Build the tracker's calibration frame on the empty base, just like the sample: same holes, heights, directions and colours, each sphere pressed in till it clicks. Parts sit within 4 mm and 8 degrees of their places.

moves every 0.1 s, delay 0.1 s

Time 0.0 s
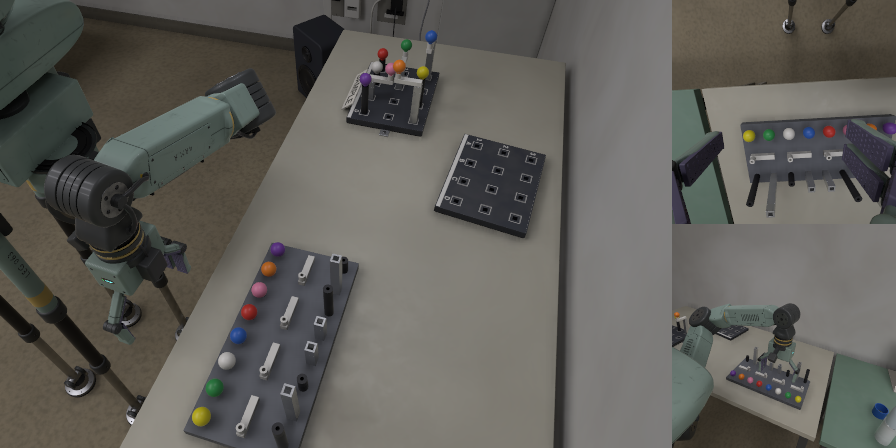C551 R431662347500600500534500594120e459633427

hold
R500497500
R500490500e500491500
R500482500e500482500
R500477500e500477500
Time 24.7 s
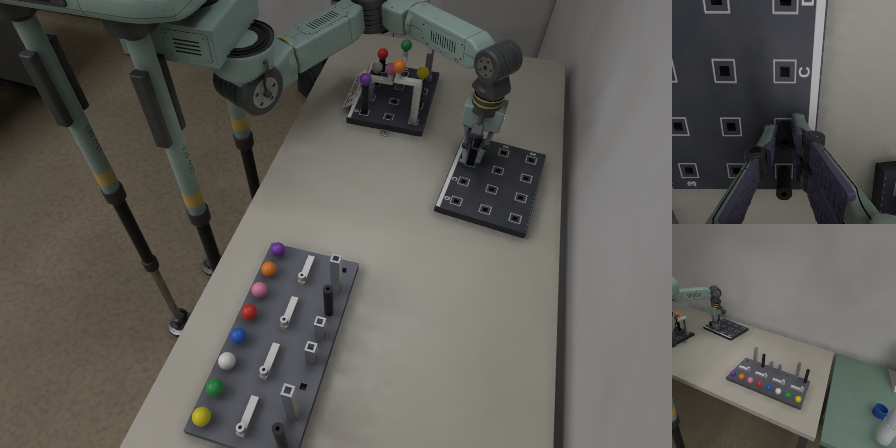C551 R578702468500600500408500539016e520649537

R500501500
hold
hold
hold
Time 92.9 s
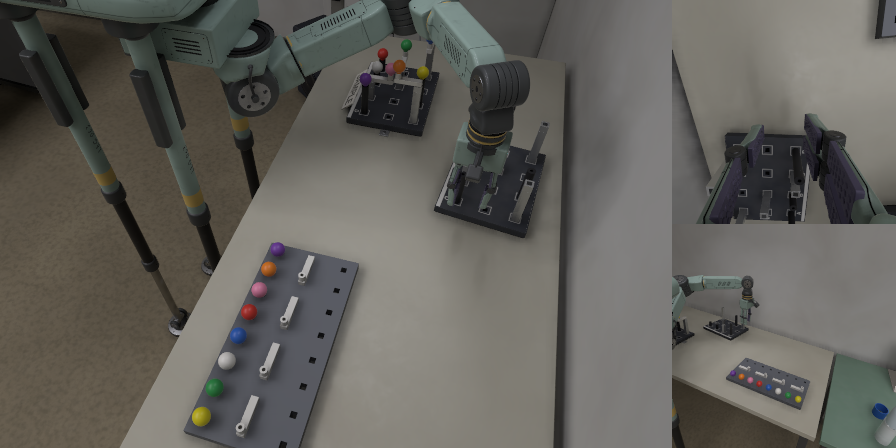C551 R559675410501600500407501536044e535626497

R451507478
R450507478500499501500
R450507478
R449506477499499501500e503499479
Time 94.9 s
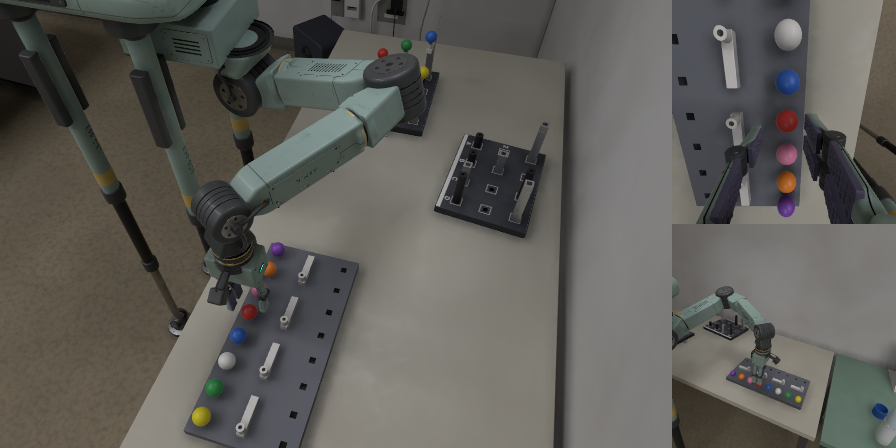C551 R459696367500600500404500528044e525628430

hold
hold
hold
R500500500
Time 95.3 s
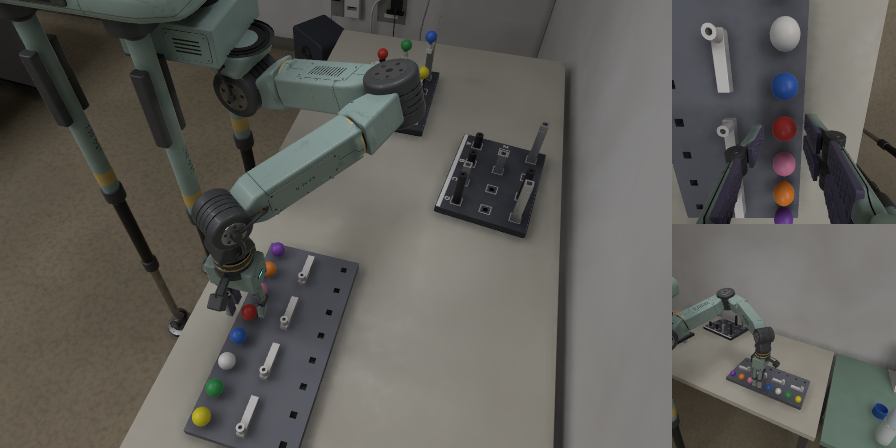C551 R459699367500600500404500528044e525630428

R500501500
R500507500
R500512500
R500512500
R500508501
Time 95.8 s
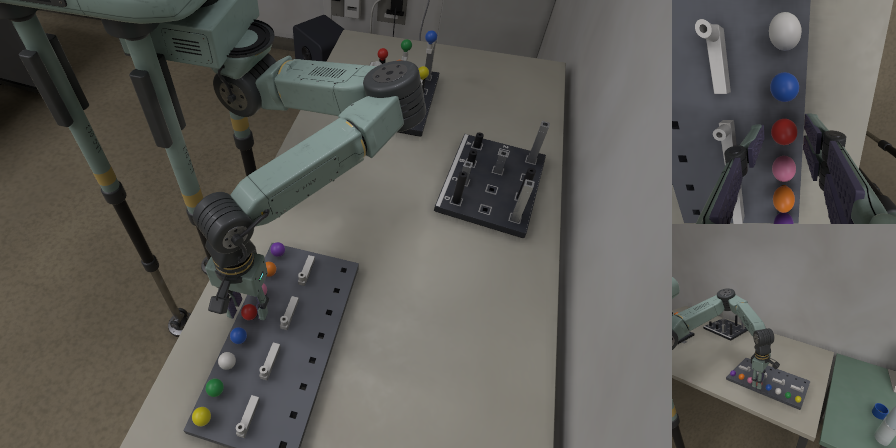C551 R459702367500600500404500528044e525631428

R500504501
hold
hold
R500500499500500500460
R500500499500500500460
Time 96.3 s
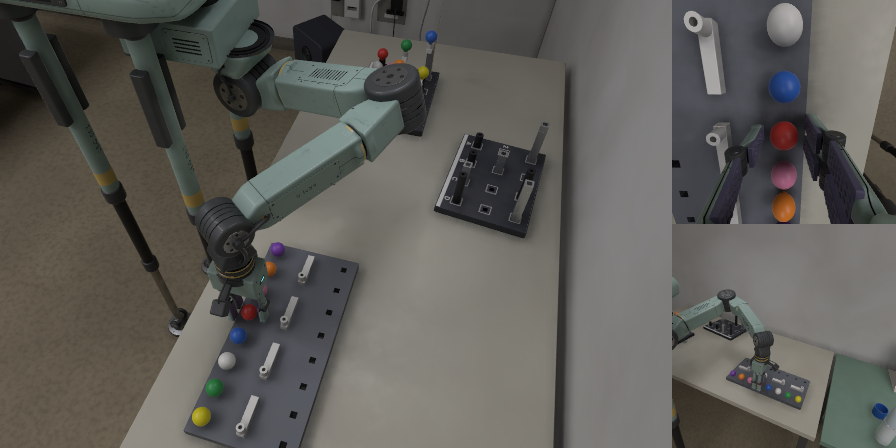C551 R459704367500600500404500528044e525632428

R500500500500500500460
R500500500500500500460
R500500500
hold
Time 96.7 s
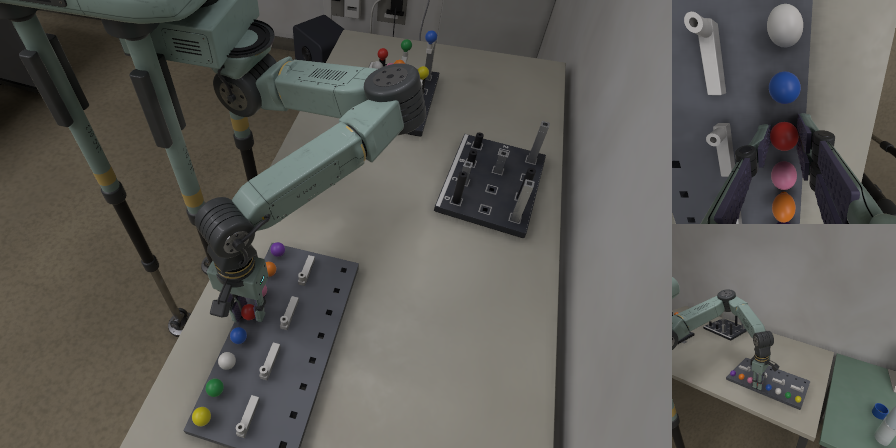C551 R459704367500600500404500528028e525632428

hold
hold
R500495500
R500485500
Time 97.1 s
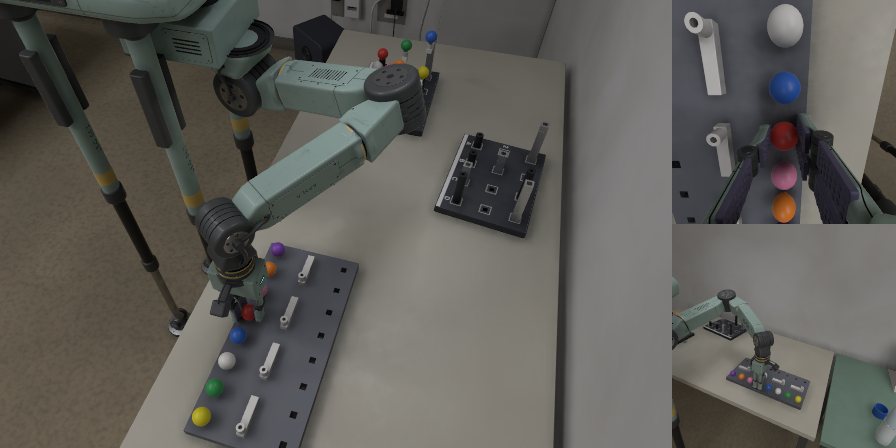C551 R459704367500600500404500528027e525632428

R504475504
R511468510
R520468519
R530472528501501500500e519500537
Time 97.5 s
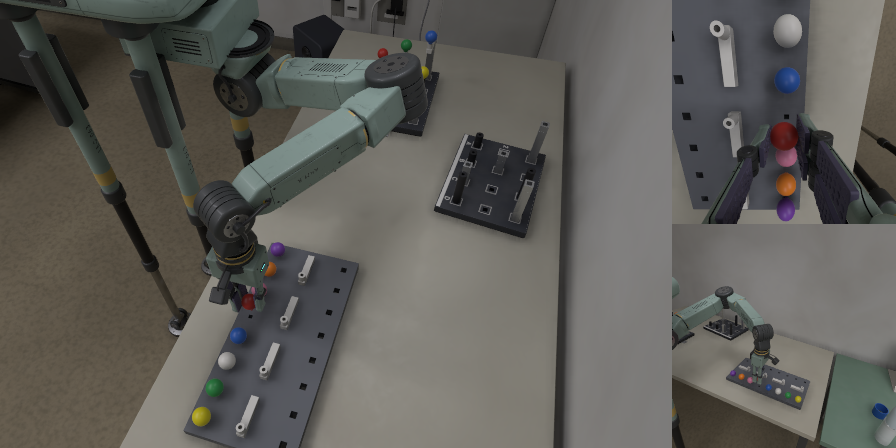C551 R461695369500600499404500528027e526628432

R536480534e524514542
R540486537501501500500e523514549
R541491538501501499500e519509553
R540494538501501499500e513501557
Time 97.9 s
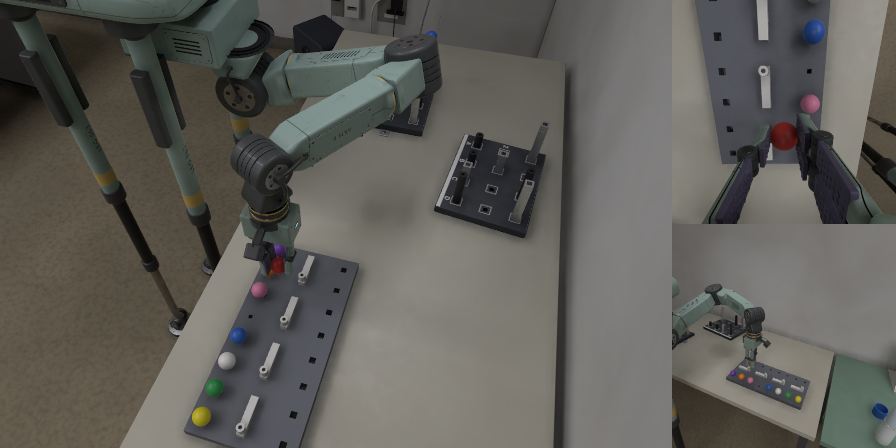C551 R476685383499600499404500529027e535630451

R542496539501501500500e508500561
R542497539501501500500e505506560
R542498540501501500500e502511559
R541498540501502500500e499515556
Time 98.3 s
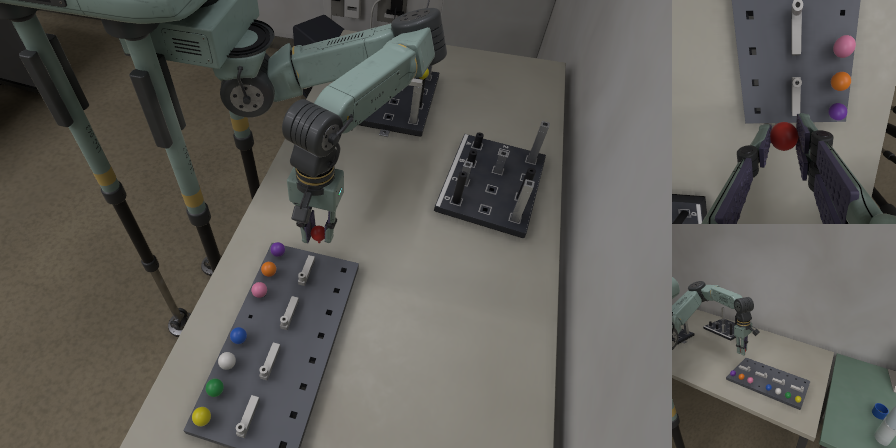C551 R493683399500600499405500531027e540632476

R542497540e494512556
R541497538501501499500e489505553
R541498538501501499500e483497553
R541498538e479494550
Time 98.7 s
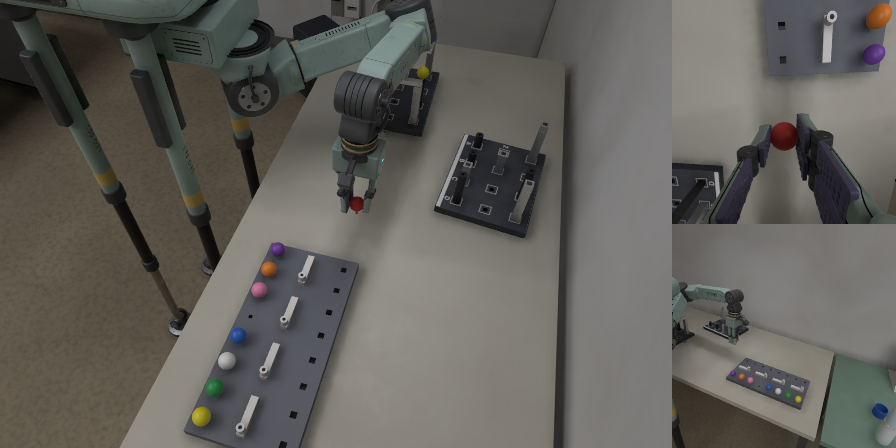C551 R512681416500600499406500533027e538637501

R541497539501501500500e478497546
R541497539e475492542
R541498538500501499500e476495536
R542498539500501499500e479500530
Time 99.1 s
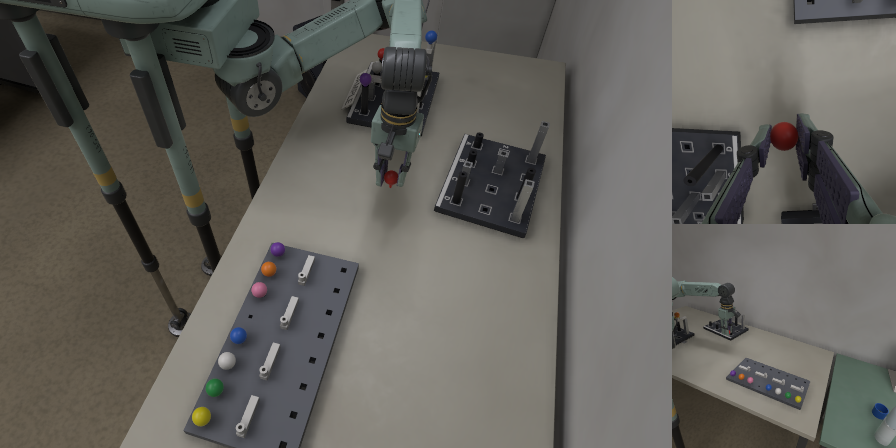C551 R529680432499600500406499534027e528635521

R541498539e478494526
R541498539501501500500e480493522
R541498538e486502517
R542499539500501499500e489507514
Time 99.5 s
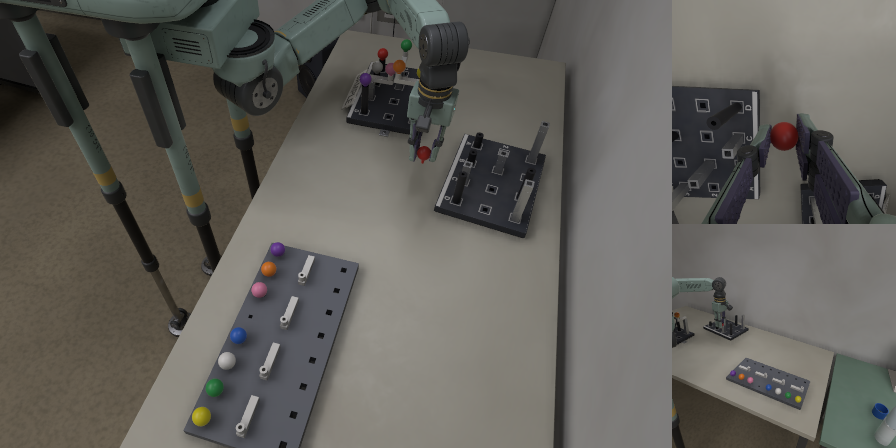C551 R547679449499600500407499536027e519633534

R542500539500501499500
R541501539501501499500e491497508
R541502537501501499500e492489504
R541503537500501499500
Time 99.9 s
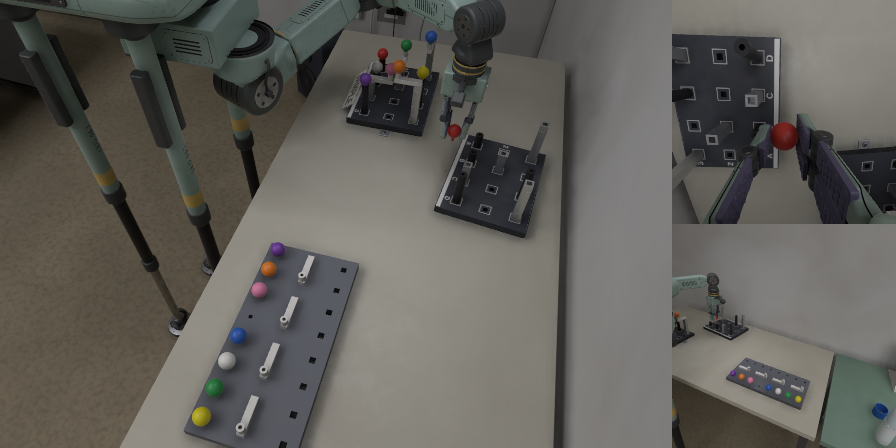C551 R566679466499600500407499537027e515635539

R538505535500501499500
R531509529
R523512521501501499500
R511516509
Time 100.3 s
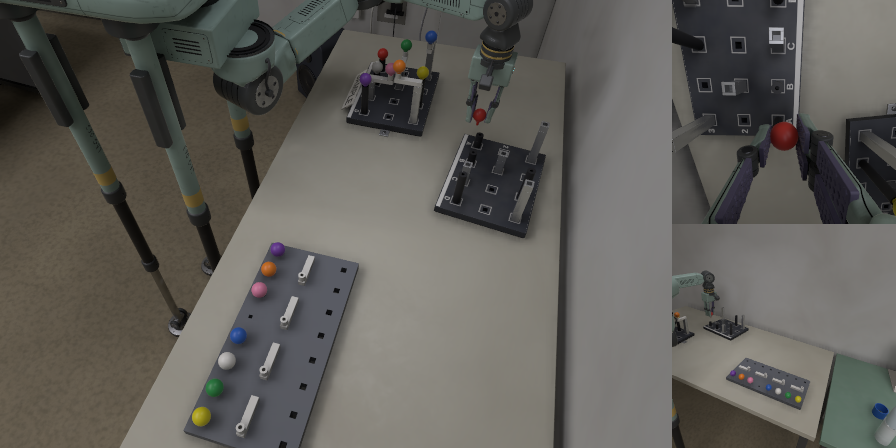C551 R582681481500600499408500538027e514636539

R504515502
hold
hold
hold
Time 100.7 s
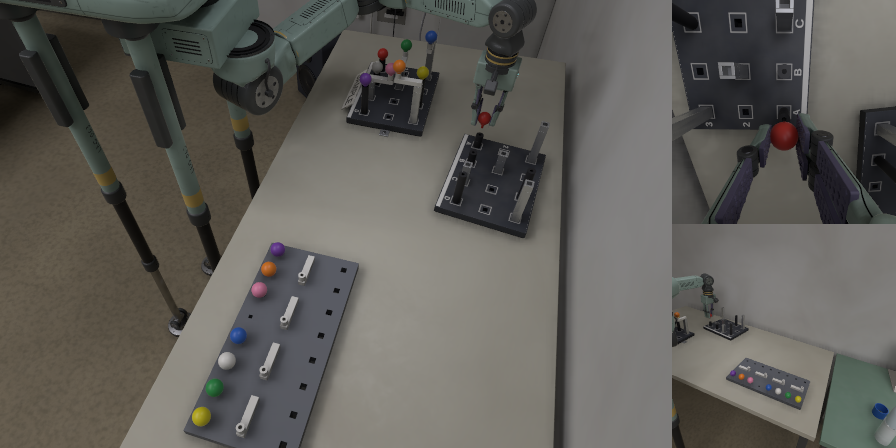C551 R585687484500600500408500539027e515638540

R500506499
R500512499
R500512500
R500509500
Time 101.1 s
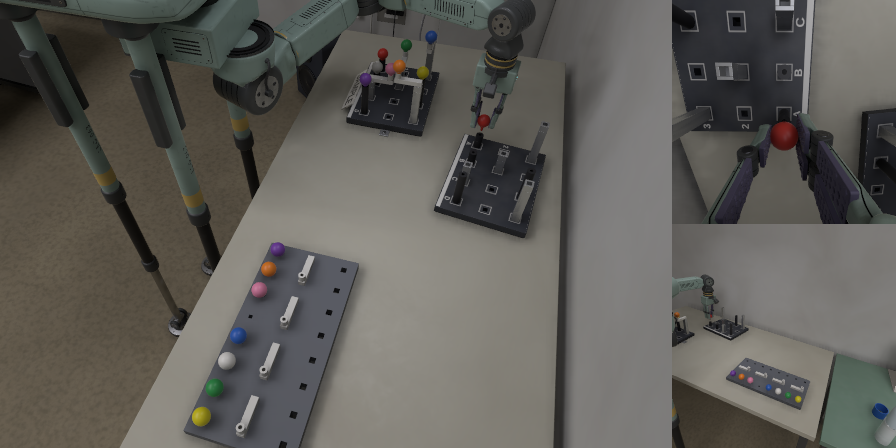C551 R585689483500600500408500539027e515639540

R500508500
R500508500
R500505500
hold
